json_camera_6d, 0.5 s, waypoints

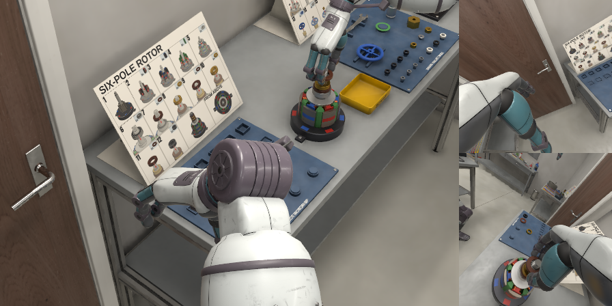R 256 -219 1696, 0 70 72, -66 54 -53, 40, tips 21 28 153, 34 88 155, 8 88 155. L -64 123 1004, 0 70 72, 86 37 -36, 119, tips 21 14 152, 30 -130 154, 6 -130 154. Camera 1242, 0 -70 -72
{"right": {"position": [0.256, -0.219, 1.696], "rotation": [0.752, 0.474, -0.458, -0.660, 0.535, -0.528], "gripper": 0.040, "thumb": [0.021, 0.028, 0.153], "index": [0.034, 0.088, 0.155], "middle": [0.008, 0.088, 0.155]}, "left": {"position": [-0.064, 0.123, 1.004], "rotation": [0.513, -0.614, 0.600, 0.858, 0.369, -0.356], "gripper": 0.119, "thumb": [0.021, 0.014, 0.152], "index": [0.030, -0.130, 0.154], "middle": [0.006, -0.130, 0.154]}}

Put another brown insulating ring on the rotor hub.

{"right": {"position": [0.256, -0.205, 1.710], "rotation": [0.752, 0.474, -0.458, -0.659, 0.536, -0.528], "gripper": 0.044, "thumb": [0.022, 0.026, 0.153], "index": [0.034, 0.091, 0.155], "middle": [0.008, 0.089, 0.155]}, "left": {"position": [-0.063, 0.123, 1.004], "rotation": [0.513, -0.613, 0.600, 0.858, 0.370, -0.356], "gripper": 0.119, "thumb": [0.021, 0.013, 0.152], "index": [0.030, -0.130, 0.154], "middle": [0.006, -0.130, 0.154]}}
